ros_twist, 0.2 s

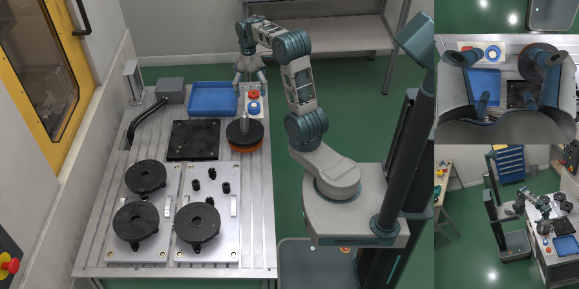R 357 -459 187, -1 1 -100, 69 72 0, 122, tips 0 -71 158, 70 0 158, 0 70 158, -72 0 158. Base. Camera 304 899 1203, 11 -70 -70, -99 -7 -9

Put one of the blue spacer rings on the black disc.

twist: {linear: {x: -0.023, y: -0.114, z: -0.066}, angular: {x: 0.00, y: 0.00, z: 0.00}}
gripper: {position: 0.110}
thumb: {thumb_x: 0.000, thumb_y: 0.011, thumb_z: 0.000}
index: {index_x: -0.029, index_y: 0.000, index_z: 0.000}
middle: {middle_x: 0.000, middle_y: -0.032, middle_z: 0.000}
ring: {ring_x: 0.026, ring_y: 0.000, ring_z: 0.000}
cmd_vel: {linear: {x: 0.000, y: 0.000}, angular: {z: 0.00}}
